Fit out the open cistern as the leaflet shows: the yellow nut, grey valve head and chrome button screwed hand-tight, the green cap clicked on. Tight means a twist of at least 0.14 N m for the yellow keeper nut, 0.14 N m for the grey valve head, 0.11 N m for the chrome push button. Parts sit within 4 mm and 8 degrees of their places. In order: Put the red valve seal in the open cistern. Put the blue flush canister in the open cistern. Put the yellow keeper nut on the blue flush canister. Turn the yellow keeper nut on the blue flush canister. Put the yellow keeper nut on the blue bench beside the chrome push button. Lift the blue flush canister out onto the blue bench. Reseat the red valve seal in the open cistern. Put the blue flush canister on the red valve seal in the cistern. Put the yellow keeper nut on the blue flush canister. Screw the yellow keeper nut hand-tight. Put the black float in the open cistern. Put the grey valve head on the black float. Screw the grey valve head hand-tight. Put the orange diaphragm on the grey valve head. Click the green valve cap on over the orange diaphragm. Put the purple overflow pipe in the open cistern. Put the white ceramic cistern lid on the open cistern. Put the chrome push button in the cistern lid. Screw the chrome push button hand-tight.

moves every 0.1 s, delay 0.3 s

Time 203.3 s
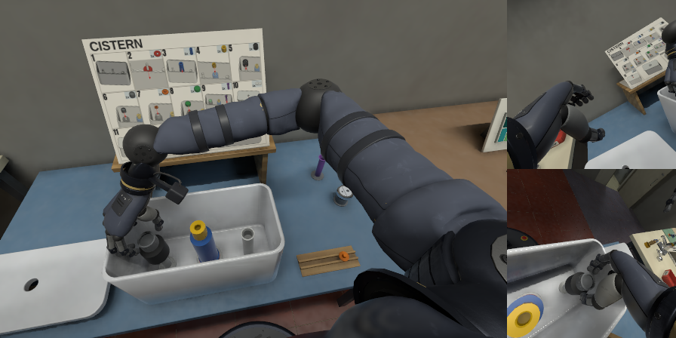C550 R437621305503600507448507415048t515516624i524578626m507580625r490541566l479539559e520565340 L369578276512581558509557419065t515494624i521414626m504413626r487413622l473413610e387577156 E474549

R501506499500461499500e470498485
R501503500500476499500
hold
hold
R500500500500500500500
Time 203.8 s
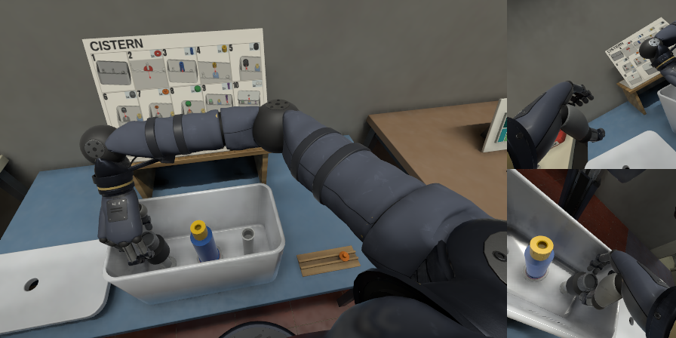C550 R437623305497600507529507404048t515516624i524578626m507579625r490541566l479540559e504567332 L369578276512581558509557419065t515494624i521414626m504413626r487413622l473413610e387577157 E474549

hold
Rt500503500i500496500m500497500
R500500500500501500500t500512500i500488500m500488500
R500500500500503500500i500487500m500488500
R501500500500504500500t500502499i499498499m499499499
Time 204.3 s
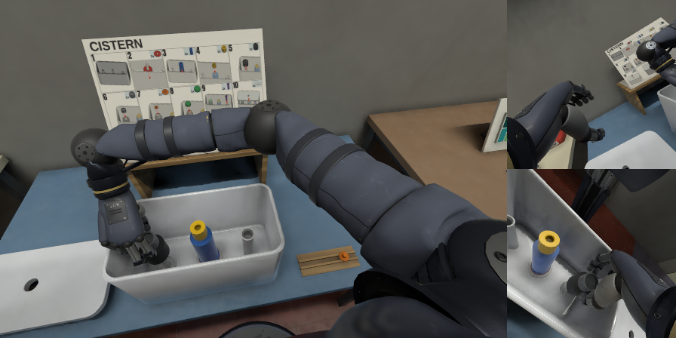C550 R437623305498600506532507405046t515517624i524577626m507578625r490541566l479539559e503567332 L369578276512581558509557419065t515494624i521414626m504413626r487413622l473413610e387577157 E474549

R501500500500504500500t501508498i499497498m499498498r500500499l500500499
R500500500500506500500t502516496i498494498m499495498r500500497l500500497
R500500500500512500500t502516496m500493498l501500497
R500500500501527500500t501512498i499495499m500496499r500500497
R500500500501543500500t501512498i499493499m500494499r500500497l501501498e533500515
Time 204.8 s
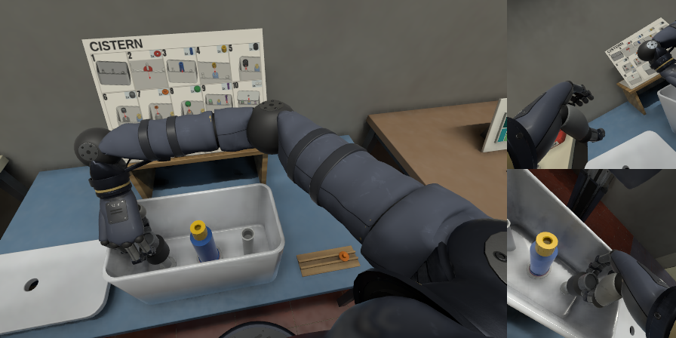C550 R437624305498600507525507403032t515524624i524570625m506571625r490541565l478540558e505568333 L369578276512581558509557419065t515494624i521414626m504413626r487413622l473413610e387577156 E474549

R500500500500552501500l501501498
R500500500500553501500t501513497r500500497l500500498
R500500501500551500500t501515496i499492498m500493498l500500498e531490511
R499500501500547500500t501517496i499491498r500501497l500500498
R499500501500544501500t501519495i499490498m500491497l500501498
